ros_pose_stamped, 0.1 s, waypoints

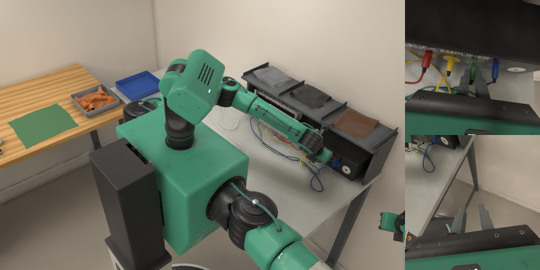R 495 -441 1009, 48 33 -81, 55 -83 -1, 26. L 703 -73 891, 61 -1 -79, -2 -100 0, 12. Base. Camera -343 -571 1891, 49 59 -64, 77 -64 0
right_pose: {position: {x: 0.4952, y: -0.4406, z: 1.0094}, orientation: {x: -0.911, y: -0.273, z: -0.294, w: 0.095}}
right_gripper: {position: 0.0263}
left_pose: {position: {x: 0.7034, y: -0.0732, z: 0.8907}, orientation: {x: 0.946, y: -0.009, z: 0.323, w: 0.004}}
left_gripper: {position: 0.0123}
base: {forward: 0.0000, left: 0.0000, turn_left: 0.000}

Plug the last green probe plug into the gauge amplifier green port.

right_pose: {position: {x: 0.4960, y: -0.4409, z: 1.0089}, orientation: {x: -0.912, y: -0.271, z: -0.293, w: 0.093}}
left_pose: {position: {x: 0.7105, y: -0.0730, z: 0.8896}, orientation: {x: 0.948, y: -0.009, z: 0.317, w: 0.007}}
left_gripper: {position: 0.0002}
base: {forward: 0.0001, left: 0.0002, turn_left: 0.000}
